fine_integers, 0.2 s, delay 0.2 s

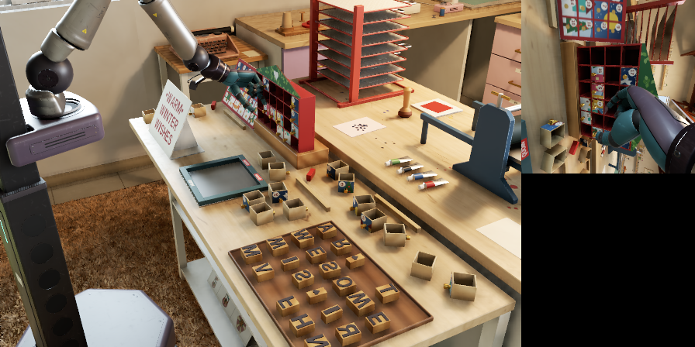R 598 -199 173, 17 -69 -70, 97 25 -1, 35, tips 15 12 125, 15 82 125, 7 44 74, -10 40 66, -21 39 60. Base. Camera -401 -1379 788, 57 67 -49, 75 -66 -3
59784,-19850,17346,14945,19375,-6341,3546,1456,1218,12485,1505,8173,12548,651,4354,7444,-991,4001,6615,-2113,3901,5971,0,0,0

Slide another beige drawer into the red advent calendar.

58702,-22520,14766,18652,17208,-7466,3611,1467,1189,12484,1508,8181,12549,650,4346,7444,-995,4000,6621,-2095,3902,5980,-2,-13,1
